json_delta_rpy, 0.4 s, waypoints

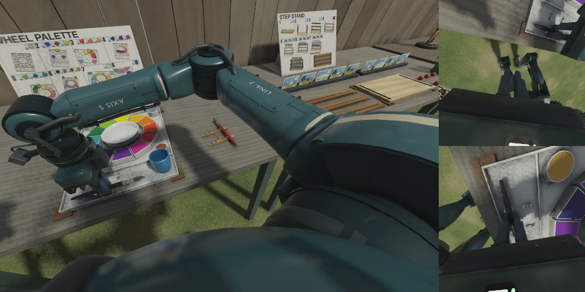R 437 42 22, 0 0 -100, 96 -28 0, 11. L 376 223 133, -8 -28 -96, -27 -92 29, 9. Base. Head -39 46. Camera 92 -51 385, 54 -44 -72, -63 -78 0

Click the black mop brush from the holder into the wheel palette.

{"right": {"position": {"x": 0.3, "y": 0.1, "z": 2.8}, "rotation": {"roll": 0.1, "pitch": 0.1, "yaw": 0.0}}, "left": {"position": {"x": 0.2, "y": -0.1, "z": -0.4}, "grip": 0.09}, "head": {"pan": 0.1, "tilt": 0.0}}
